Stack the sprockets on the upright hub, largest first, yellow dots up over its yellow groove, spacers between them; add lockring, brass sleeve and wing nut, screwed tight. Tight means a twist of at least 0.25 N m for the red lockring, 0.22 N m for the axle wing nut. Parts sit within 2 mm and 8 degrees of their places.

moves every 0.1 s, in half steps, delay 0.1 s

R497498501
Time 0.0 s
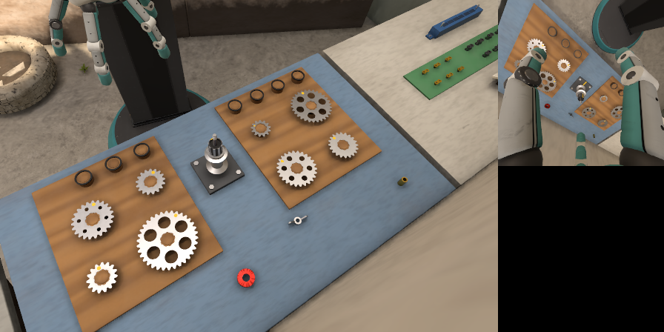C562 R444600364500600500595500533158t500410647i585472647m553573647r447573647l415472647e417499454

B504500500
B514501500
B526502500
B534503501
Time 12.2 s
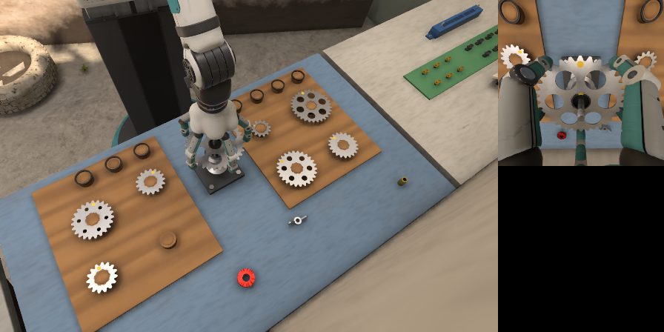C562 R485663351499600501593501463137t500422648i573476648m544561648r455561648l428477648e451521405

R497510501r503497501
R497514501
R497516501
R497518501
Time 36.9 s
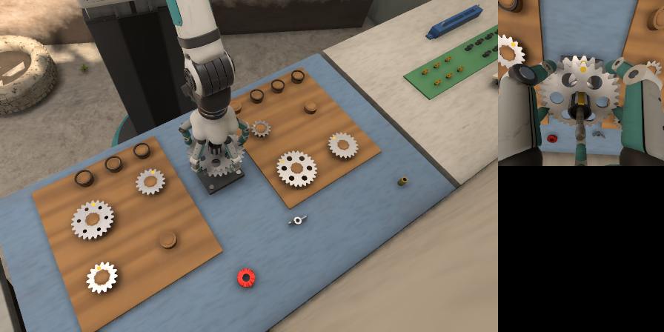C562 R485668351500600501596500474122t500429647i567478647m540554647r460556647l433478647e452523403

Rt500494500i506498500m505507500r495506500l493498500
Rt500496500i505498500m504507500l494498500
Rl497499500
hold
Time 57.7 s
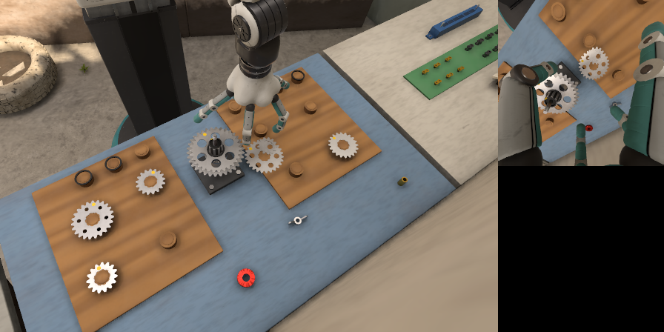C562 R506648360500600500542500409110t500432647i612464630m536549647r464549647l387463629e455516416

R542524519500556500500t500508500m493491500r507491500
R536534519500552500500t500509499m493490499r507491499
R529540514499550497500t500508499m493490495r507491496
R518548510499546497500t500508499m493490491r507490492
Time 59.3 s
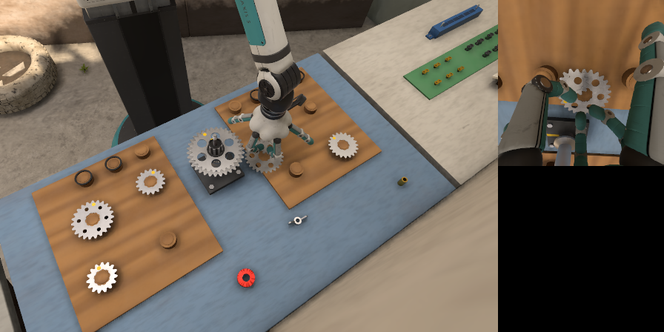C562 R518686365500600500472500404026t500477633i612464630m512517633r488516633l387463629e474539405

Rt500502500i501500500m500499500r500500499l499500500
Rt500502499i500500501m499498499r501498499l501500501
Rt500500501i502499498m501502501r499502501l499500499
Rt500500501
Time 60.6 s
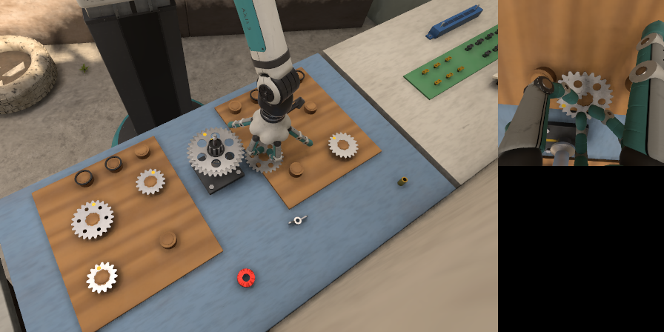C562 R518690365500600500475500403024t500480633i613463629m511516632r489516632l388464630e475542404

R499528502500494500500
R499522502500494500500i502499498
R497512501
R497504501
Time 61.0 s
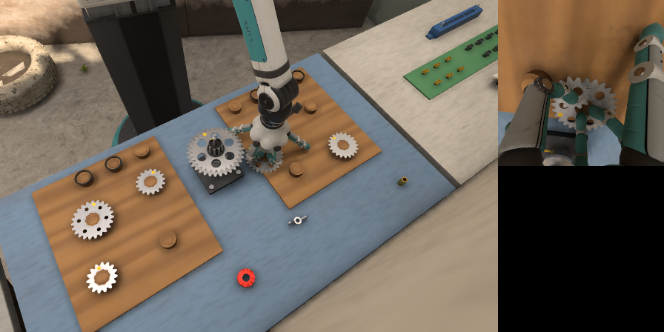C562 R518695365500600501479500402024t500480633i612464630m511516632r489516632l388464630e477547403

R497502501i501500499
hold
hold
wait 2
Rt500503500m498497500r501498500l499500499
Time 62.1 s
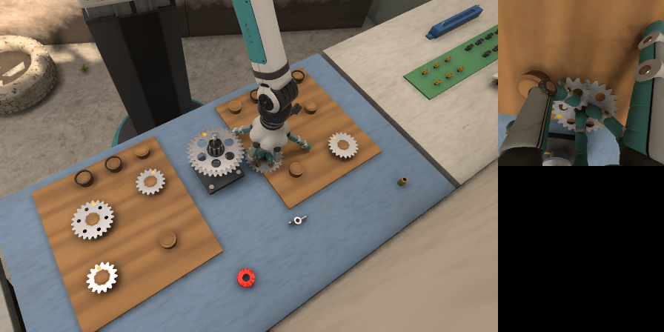C562 R518696365500600500479500402014t500486633i613463629m509512633r491512632l389464631e478547402

Rt500501500m500499500r500499500
Rt500503497i498501502m498497497r502497497l499499499
Rt500506494i495502505m497495494r503495494l502500502
Rt500508494i494502505m495494494r504493494l506502505
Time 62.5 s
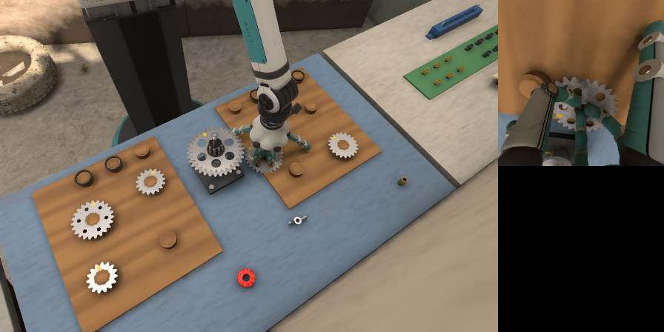C562 R518696365500600500479500402011t500487633i613463629m508511633r492512633l389464631e478547402

Ri494502505l508503506
Ri494502505l506502505
Ri494502505l506502505
Ri494502505l506502504
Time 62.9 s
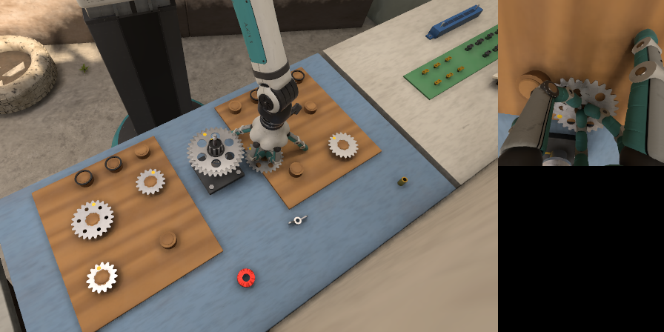C562 R518696365500600500479500402010t500488633i606466635m508510633r492512633l396466637e478547402

Rt500507494i494502505m495495495l504501503
hold
Rl504501503
Rr503492494l502500501
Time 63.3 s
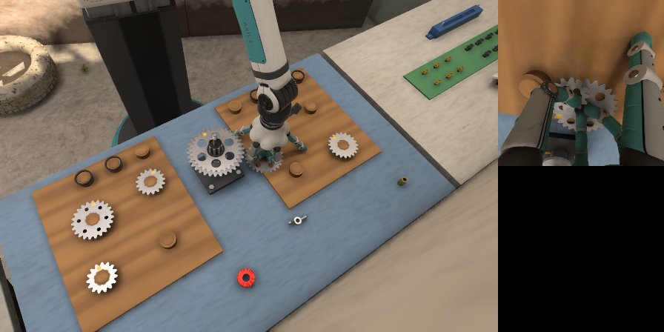C562 R518696365500600501480501402010t500488633i604467637m508510633r492512633l398467639e478547402

hold
hold
R497496501
R497492501
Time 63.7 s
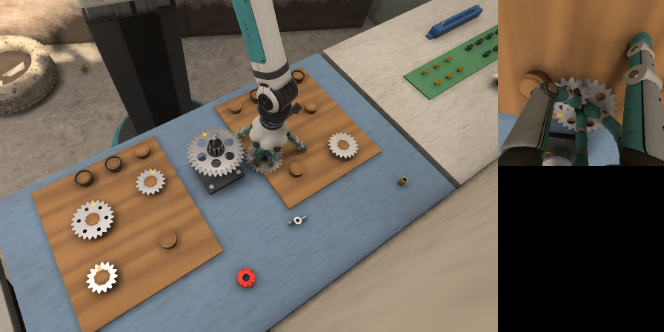C562 R518696365500600501480501402010t500488633i604467637m507510632r492512633l400468640e477547402

R497488501
R500488500
R500486500
R497486501
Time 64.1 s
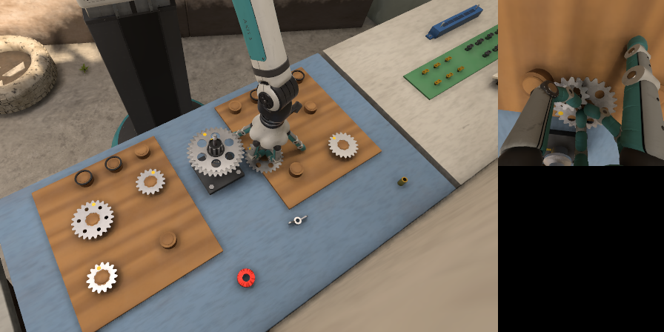C562 R518694365500600501480501402010t500487633i600468640m507510632r492512632l403469642e477546403

R497482501
R497480501
R497478501
R497478501
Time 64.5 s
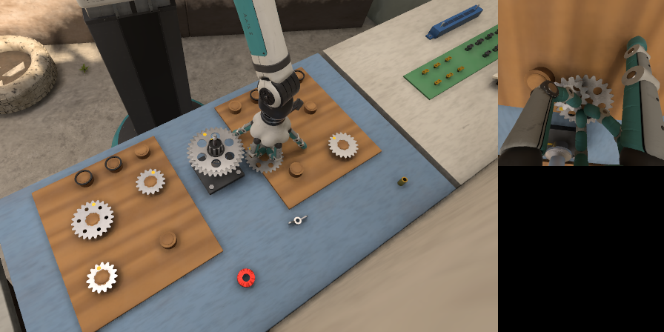C562 R518691365500600500479500402010t500487633i600468640m507510632r492512632l404469642e476543404

R497476501t500508493m495496496r503492494l497499498
R497478501
R497486501
R497494501
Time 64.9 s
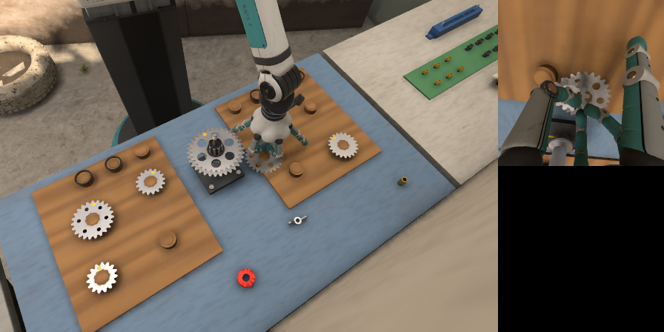C562 R518686365500600500479500402010t500488633i600468640m507510632r492512633l404469642e475540405

hold
hold
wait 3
R492502516
R487504529503500499500
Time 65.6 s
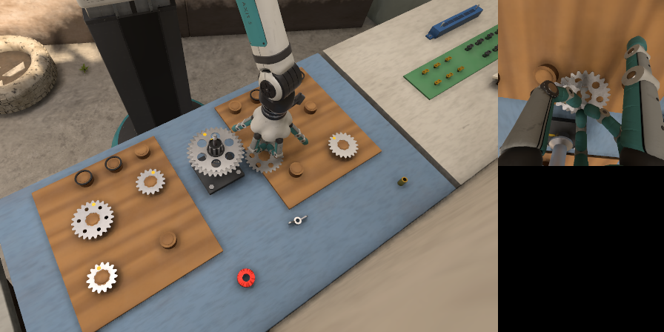C562 R518686365500600500479500402010t500488633i600468640m507510632r492512633l403468642e475540405

R487506538
R487506538503500499500
R487506536504500499500m495497496r502491494
R486504533504500499500
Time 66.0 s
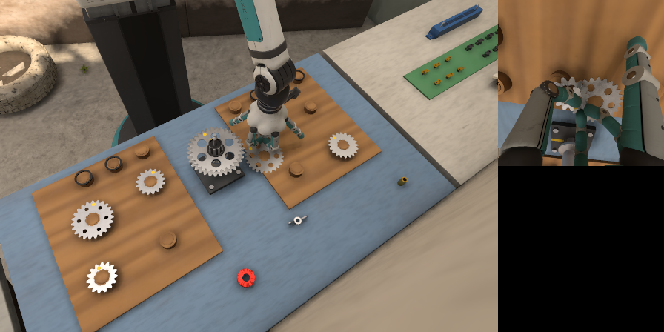C562 R516688372500600502479502402010t500488633i600468640m507510632r492512633l403468642e475538407

R490506522503500499500
R495506509
R497508501
R498508499m498495497r504492494
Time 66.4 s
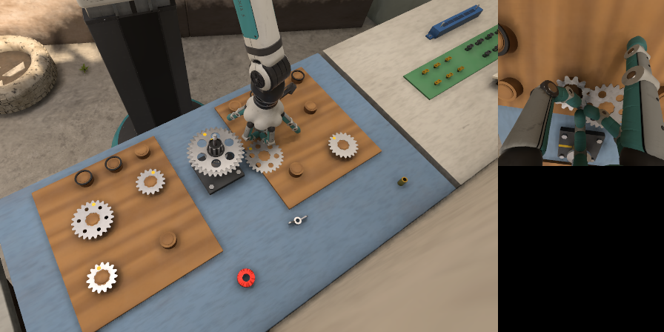C562 R514689377501600504479504402011t500487633i600468640m506511632r490511633l403468642e475538408

R497508501
R497506501
hold
hold
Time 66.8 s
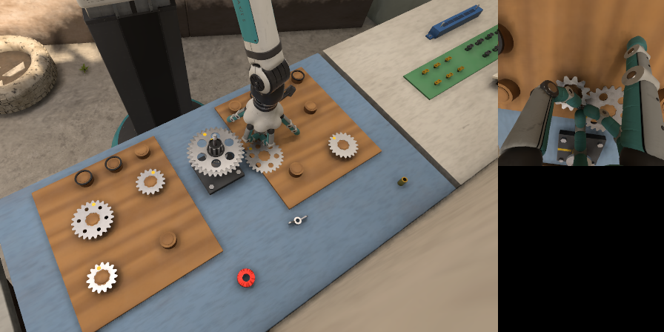C562 R514691377501600504479504402011t500487633i600468640m506511633r491511633l403468642e476540407

hold
Rt500504497m499498498r502496497l499500499
Rt500500501m499500500r500499500l499500500
Rt500499500m500501500r499500500
Rm501501500r499501500l499499499
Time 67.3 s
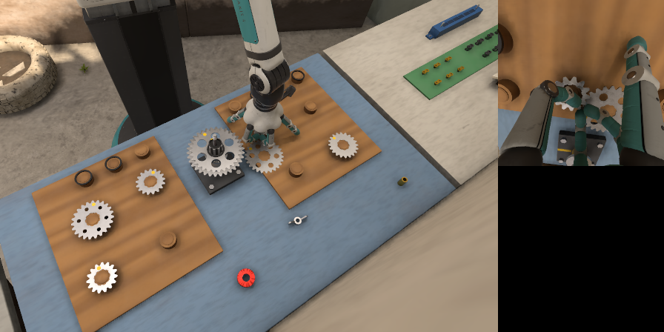C562 R514691377501600504479504402011t500487633i600468640m506511633r491511633l404469643e476540407

Rt500498500m501501500
Rt500497500i501500499m502502500r499502500l499500500
Rt500493500i502499499m504505500r497504500l499500499
Rt500493500i507497494m504504500r498504500l492498494
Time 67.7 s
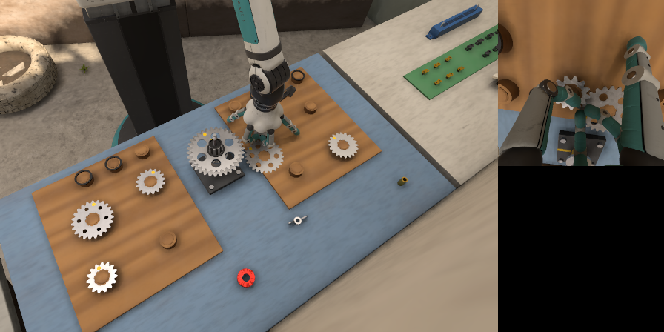C562 R514691377501600504479504402014t500486632i600468640m507512633r490512633l402468642e476540407

Rt500496500i509497493r499502500l490497492
Ri509497493l489496492
Rt500501500i507498494m501500500
Rl490496491
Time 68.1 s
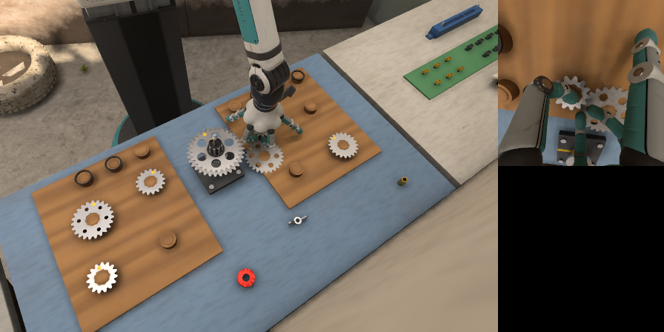C562 R514691377501600504479504402023t500480632i609465633m511516633r488515633l398467638e476540407

R497496501i503499497l493498494
R497492501l494498494
R497486501l496499496
R499480502l497499497
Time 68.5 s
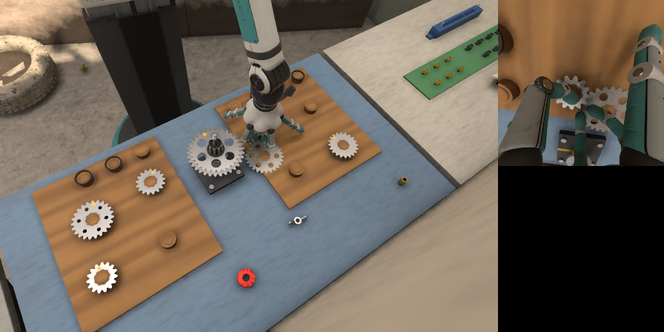C562 R514691377501600504479504402023t500481632i611464631m511516633r488515633l390464632e476539407

R500474500l498499498
R497472501
R496476501l496499496
hold
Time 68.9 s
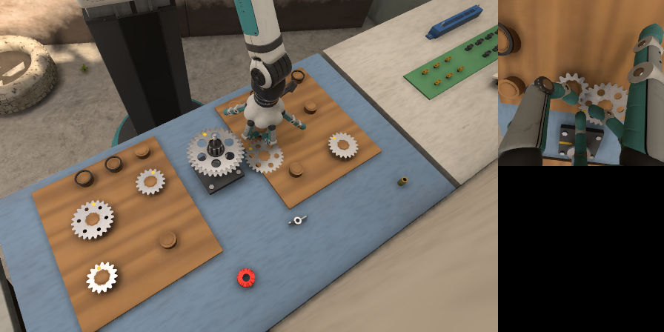C562 R515686377501600504479504402023t500481632i611464631m511516633r488515633l391464632e474536408

hold
hold
Rl497499497
hold
Rl496499496
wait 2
R510496501496488501500t500496500m502503500r498503500
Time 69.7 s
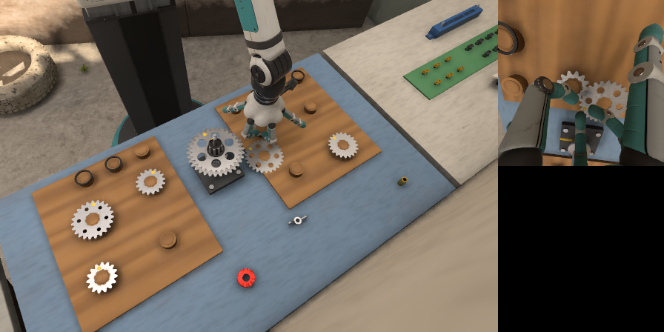C562 R514685377501600504479504402023t500481632i611464631m511516633r488515633l389464631e474535409

R523496500491474501500t500493500m504506500r496506500
R539496499494452500500t500490500m506508500r495509500
R550494496498432499500t500491500m506508500r495508500
R553492487500416500500
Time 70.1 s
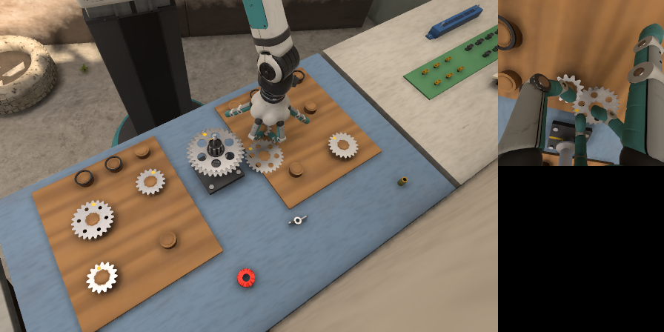C562 R519685376500600500499500400035t500474632i611464631m515521633r485520632l389464631e476536411

R549494477500408500500
R527498461500406500500
R505498449499410497500
R483498445501420498500
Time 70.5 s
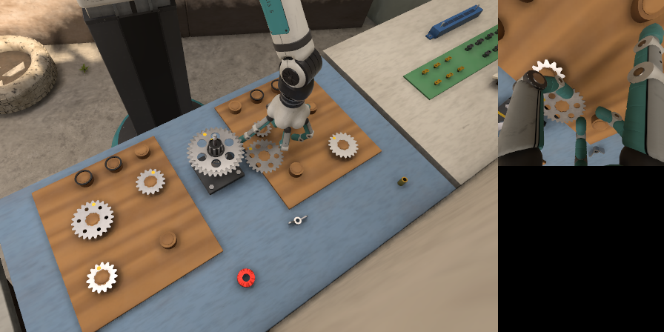C562 R529684371499600500560501420047t500468632i611464631m519526633r482525633l389464631e479541410

R474498448500434500500
R475500462498460499500
R483500475498482499500
R489500488
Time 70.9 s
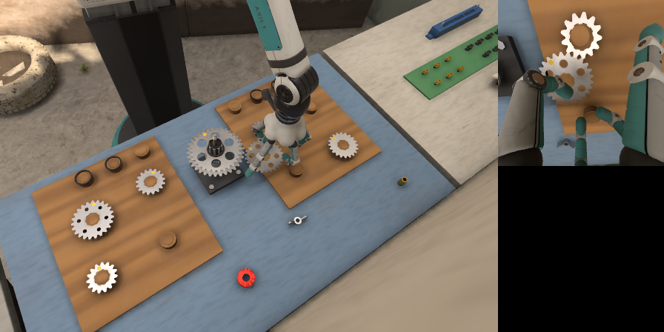C562 R526684360500600500590500456048t500468632i611464631m519526633r481526633l389464631e477543404

R495498496
hold
hold
hold
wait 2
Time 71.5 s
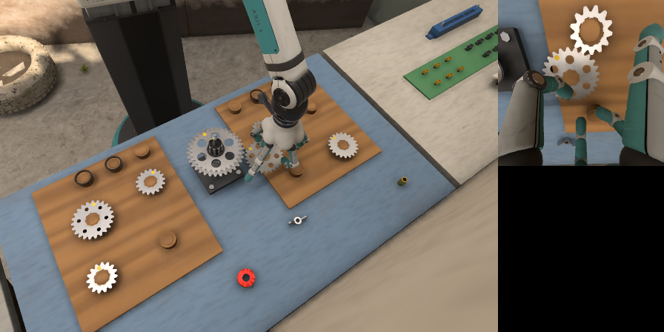C562 R525684359500600500591500458048t500468632i611464631m519526633r481526633l389464631e476544404

R497512501
R497526501
R499534502
R499532502
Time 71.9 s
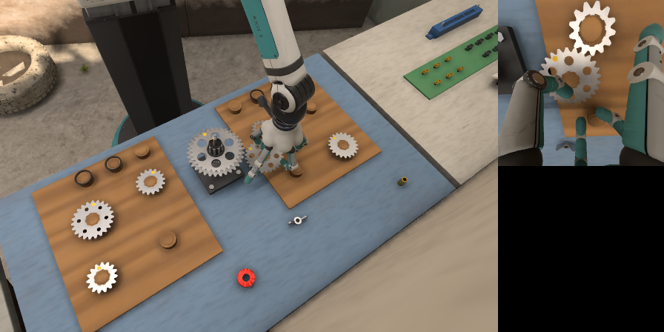C562 R525688359500600500591500458048t500468632i611464631m519526633r481526633l389464631e477546403

R497532501
R498530499
R498518499
R497508501
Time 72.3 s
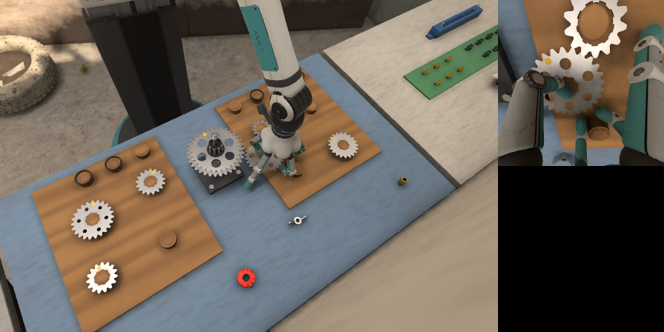C562 R525695358500600500591500458048t500468632i611464631m519526633r481526633l389464631e479551401

R497502501
R497502501
hold
hold
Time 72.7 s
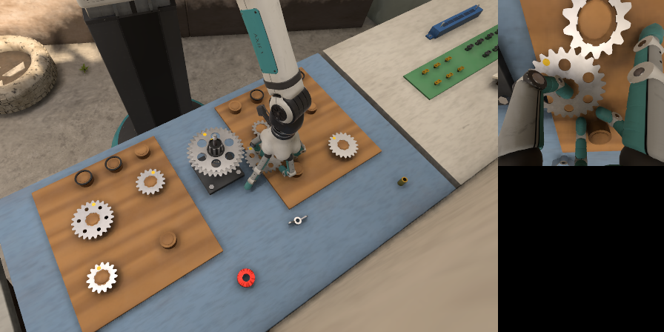C562 R525696358500600500591500458048t500468632i611464631m519526632r481526633l389464631e479552401

hold
Rt500503500m498497500r502497500l498499498
Rt500506500m496494500r504494500
Rt500509500m494492500r506492500
Rt500509500m493491500r507491500
Rt500509500m501502500r507491500
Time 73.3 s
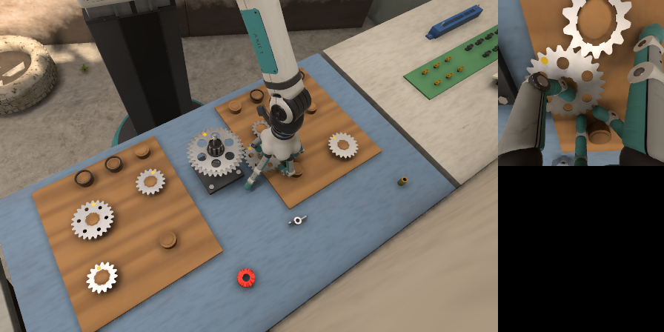C562 R525696358500600500591500458034t500475633i611464631m515521633r485520633l388464630e479552401

R497500503t500503498i501499499m499498498r501498498l499500499
Rt500507494i499500501m497495495r503496494l502500501
Rt500510491i496501504m495493495r505492492l505501504
Ri493502506m495494496r506491493l506502505
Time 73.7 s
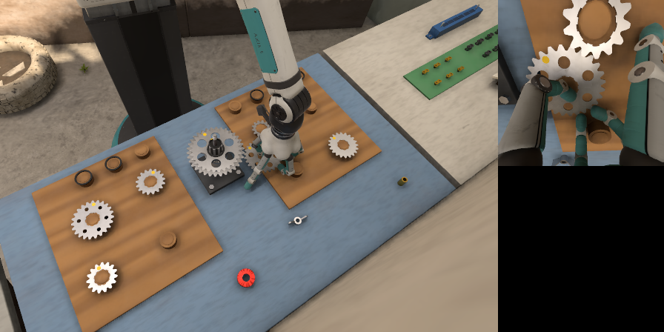C562 R525696358500600500591500458032t500476633i611464631m513518631r486521633l391464633e479552401

Ri493502506m497496498r506490494l505502504
Ri494502505l503501503
Rt500509494i493503505r506489493l502501501
hold
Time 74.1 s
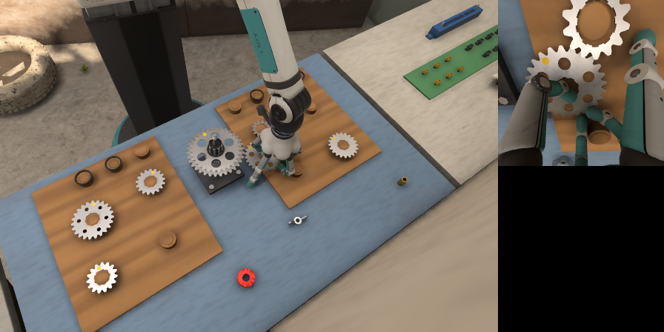C562 R525696359500600500591500458027t500477632i606465635m509513628r486522633l399467640e479552401

R498500499500500500500i494502505l502501501
Rl505502503
Ri494502504l506502504
hold
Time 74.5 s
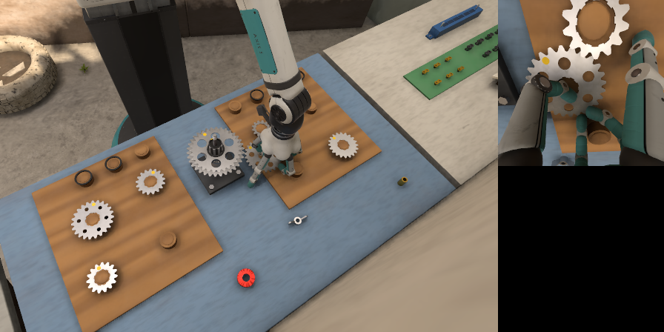C562 R525696359500600501591500458027t500477633i605466636m509513628r486522633l403469641e479552401

hold
R497498501i494502504l502501501
R497494501
R497492497
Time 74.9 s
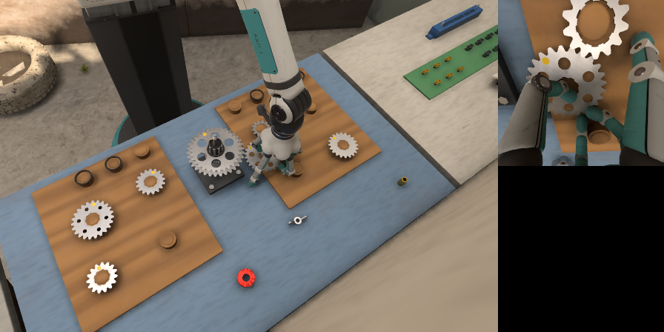C562 R525696359500600501591500458027t500477633i604466637m509513628r486522633l404469642e479552401

R499492491i494502504l503501501
R498492489i494502504
R498492489i493502504l503501501
R499488491i493502504l503501501
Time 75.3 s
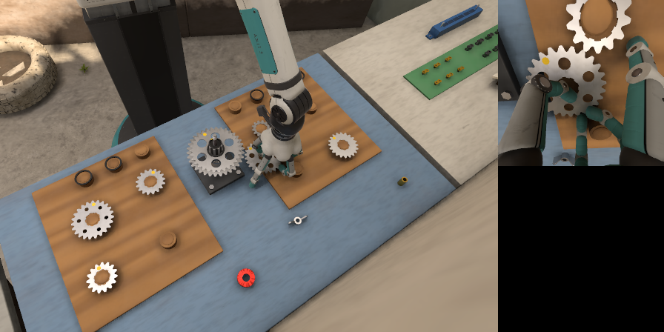C562 R525695357500600501591500458027t500477633i599468640m509513628r486522633l408470644e479552400

R500484494i494502504
R499480497i494502503r506488493l502500501
R497476501
R497476501i498501501
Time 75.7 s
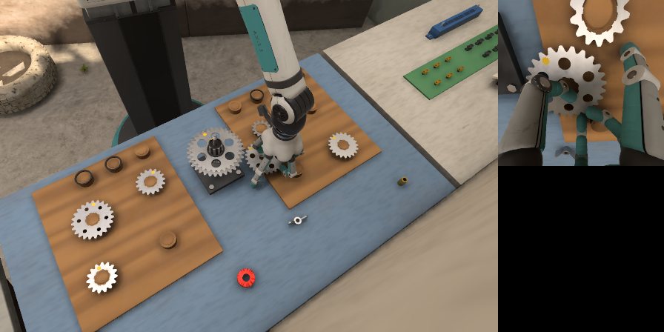C562 R525692355500600500591500458027t500477633i591470645m509513628r486522634l411471645e478551400

R497476501i499501500
R497476501
R497476501
R497480501
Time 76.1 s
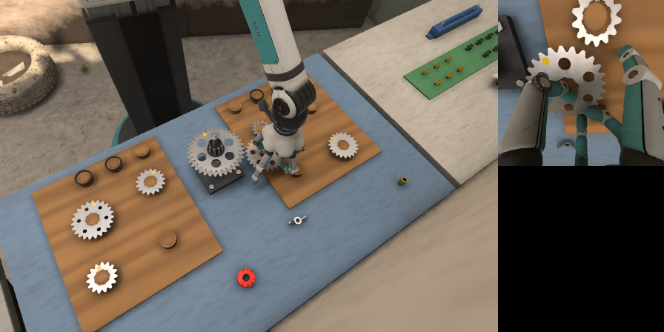C562 R525687356500600500591500458027t500477633i589471645m509513628r486522634l411471645e477547401

R499484502
hold
R497496501
hold
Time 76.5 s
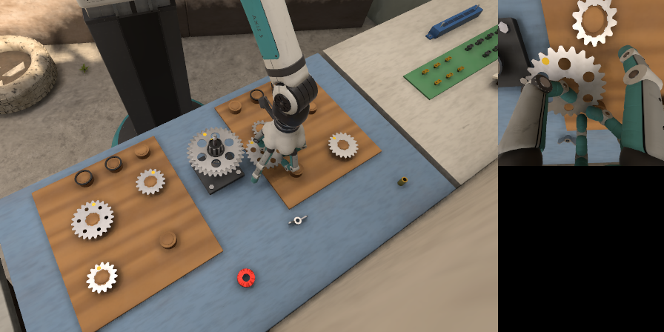C562 R525685356500600500591500458027t500477633i589471645m509513628r486522634l411471645e476545402

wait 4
R518500491
R540502484498500499500
R550506479
R548506479497500497500
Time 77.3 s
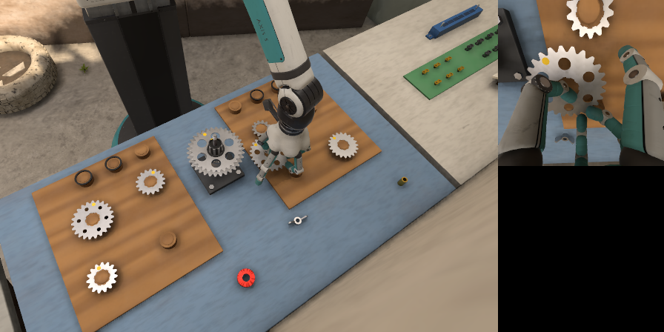C562 R529685354500600500591500458027t500477633i589471645m509513628r486522634l411471645e478548402

R546504478
R547502481t500508495r506487491
R547504481496500499500
R543506481
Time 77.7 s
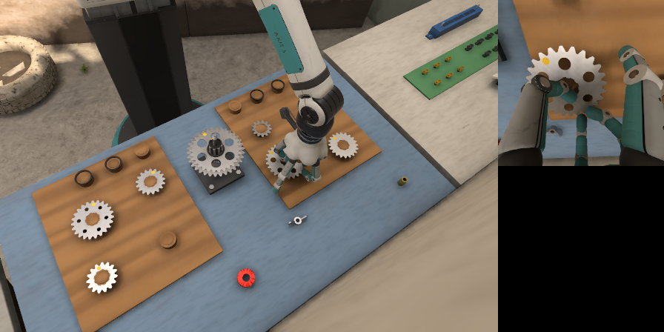C562 R540687349501600499591498458027t500477633i589471645m509513628r486522634l411471645e482557401

R526506488
R508506494
R500504500
R497506501
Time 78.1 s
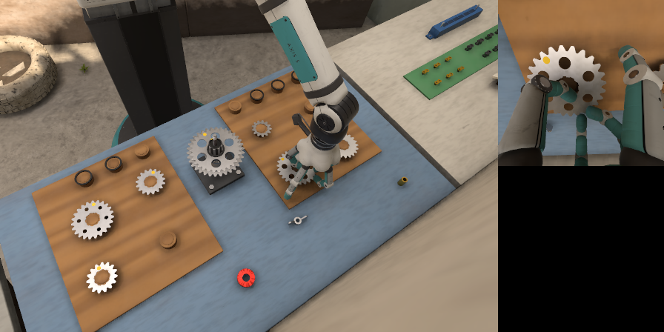C562 R547689346501600497591498458027t500476633i589471645m509513628r486521633l411471645e484564401

R497506503
R497506501
R497502501
hold
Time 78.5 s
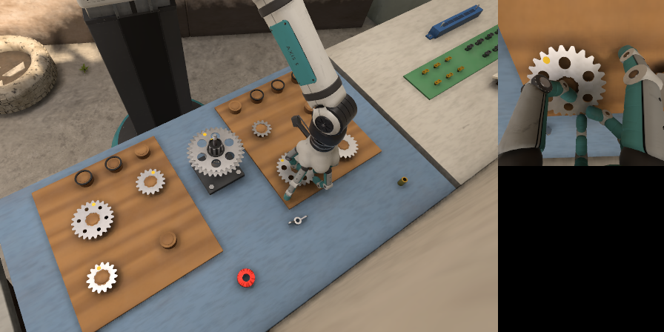C562 R547691346502600497591497458027t500476633i589471645m509513628r486521633l411471645e484565400

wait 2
Rt500507496r505491494
Rt500502499r502497498
Rt500499500r499500500
Rm501501500r499500500
Rt500498500r499501500
